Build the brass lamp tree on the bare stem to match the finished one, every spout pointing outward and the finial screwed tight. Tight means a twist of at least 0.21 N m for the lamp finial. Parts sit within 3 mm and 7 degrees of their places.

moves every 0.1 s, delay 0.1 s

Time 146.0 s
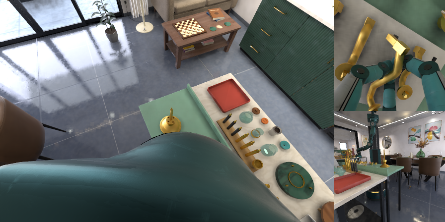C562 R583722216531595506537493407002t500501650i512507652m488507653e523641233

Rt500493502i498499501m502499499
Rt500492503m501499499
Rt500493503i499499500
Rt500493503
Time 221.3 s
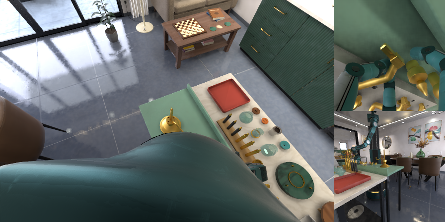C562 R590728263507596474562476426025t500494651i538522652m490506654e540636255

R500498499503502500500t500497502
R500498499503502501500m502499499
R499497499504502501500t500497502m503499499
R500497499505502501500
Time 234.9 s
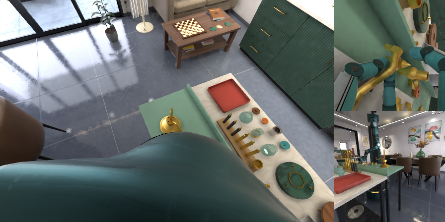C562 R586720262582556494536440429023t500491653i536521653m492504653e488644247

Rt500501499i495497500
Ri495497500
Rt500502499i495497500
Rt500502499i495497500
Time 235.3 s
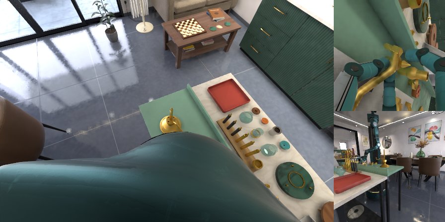C562 R586720262582556494536440429019t500491652i531518653m492504653e488644247

Ri495497499
Ri495497499
Rt500501500i495497499
Rt500500501i497498500
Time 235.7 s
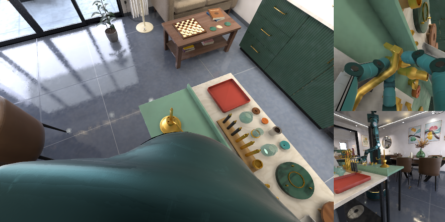C562 R586720262582556494536440429014t500492652i525515653m492505653e488644247

hold
R499500501499501500500t500500501
R500500501498502499500t500500499
R500500500498502499500m502499499
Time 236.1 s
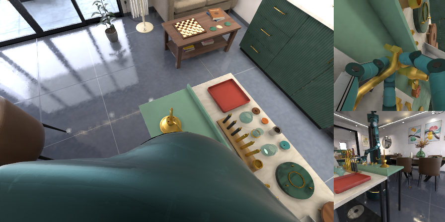C562 R586720262582556494536440429012t500491654i522513653m492505653e488644247

R500500500498502499500t500501498m503499498
R499500500497502500500t500502498
R499500501496501501500t500503498
R500499500496500502500t500502500m501500500
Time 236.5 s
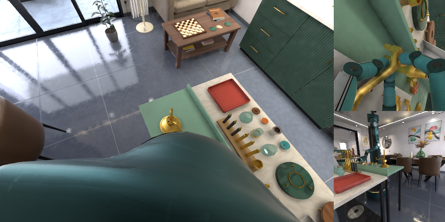C562 R586720262583555489533437430012t500491652i522513653m493504652e488644246

R500498500496500504500t500501501m500500501
R500498500497500505500
R500498500497500505500
R501498500497500505500t500501499
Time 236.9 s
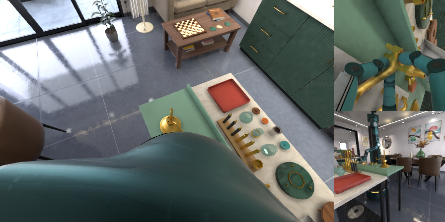C562 R586720262580558486536435433012t500491653i522513653m492504653e489644245

R500498500497500506500t500502498m501500499
R500497500497500506500t500503497m500500499
R500497500497500505500t500504497
R500497500496500505500t500505497
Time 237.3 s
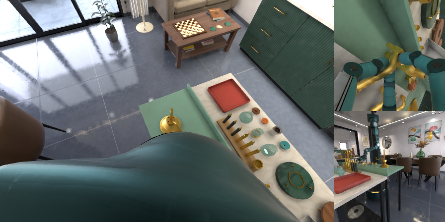C562 R586719261575564483541435436013t500490653i522513653m492505653e491644245

R500497500496500505500t500506498i500500499m502499498
R501496500496499504500t500506499m503498498
R500496500496499504500
R500496500496499505500
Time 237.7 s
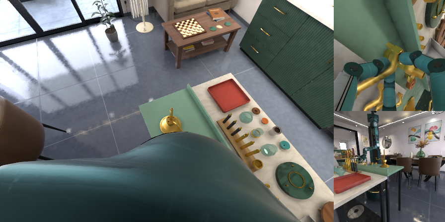C562 R586718261571567480546434440013t500492652i523513652m492505652e493644246

R500495500495499504500t500500499i499499500m501499500
R500495500495500504500i497498501m502499500
R500496499496500503500t500500498m503498500
R500496500497499503500t500503497m504498499
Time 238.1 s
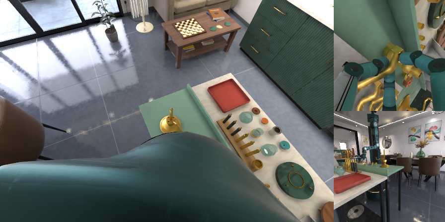C562 R586716261567570477550433445014t500490653i522513652m491505653e496645246

R499496500497499502500t500506497
R500496501t500508497m504498497
R499497500498500501500
hold
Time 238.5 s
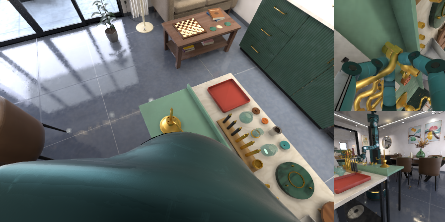C562 R586715261566571474552433448012t500490652i521512653m493504653e497645246

hold
hold
hold
hold
R500497501
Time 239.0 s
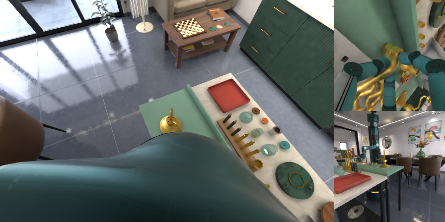C562 R585715261565571474553432449011t500491652i521512653m493504652e497645246

R500494501500499501500
R500493501
R500492501501499500500
R499491502501499500500
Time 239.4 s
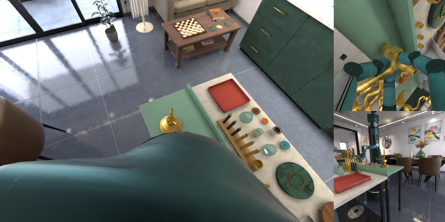C562 R586713261565572474554433449011t500491652i521512653m493504652e497645246

R498489502501499501500
R498487503501499501500
R497486504501498501500
R496485507
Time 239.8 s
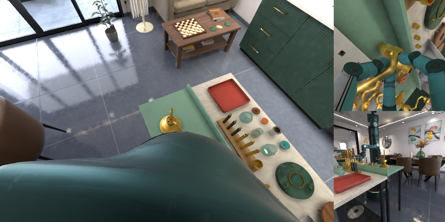C562 R585708263565572477555434449011t500491652i521512653m493504652e496645246

R495484510501497500500
R494483512501497500500
R492484513501497501500
R491486515500497501500
